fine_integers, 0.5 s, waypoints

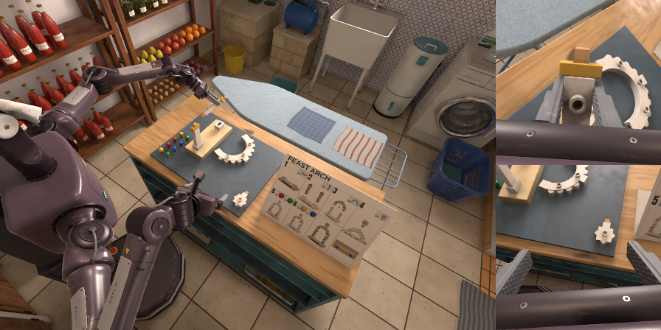R 412 -253 282, 58 41 -71, 57 -82 0, 110. L 752 229 160, 51 -62 -60, -50 -78 38, 31. Base. Camera 253 -610 968, 39 44 -81, 80 -60 6
41194,-25250,28154,-25813,-8061,-10705,11000,75166,22905,15969,23448,-4674,9324,3107,0,0,0

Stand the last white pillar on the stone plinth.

41194,-25267,28146,-25821,-8065,-10706,11000,73838,19634,19926,17564,-7873,12965,0,-4,-7,0
